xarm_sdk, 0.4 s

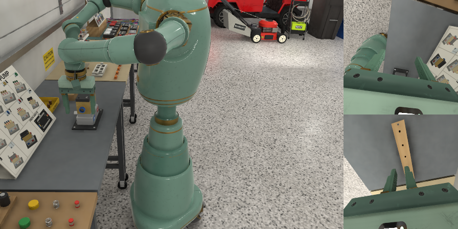R 438 -310 996, -1 0 -100, 97 -24 -1, 21. L 398 328 1070, 0 0 -100, 98 -21 0, 77. Base. Camera 331 1276 1567, -24 -84 -49, -97 25 4
right.set_servo_cartesian([438.1, -309.7, 995.7, -179.6, -0.2, 76.4])
right.set_gripper_position(160)
left.set_servo_cartesian([398.4, 328.2, 1069.8, 179.8, 0.0, 78.1])
left.set_gripper_position(594)
base.move(0.0, 0.0, 0.0)

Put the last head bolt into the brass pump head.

right.set_servo_cartesian([449.1, -349.6, 967.0, -180.0, -0.1, 77.9])
left.set_servo_cartesian([398.4, 328.2, 1069.7, 179.8, 0.0, 78.1])
base.move(0.0, -0.1, 0.0)
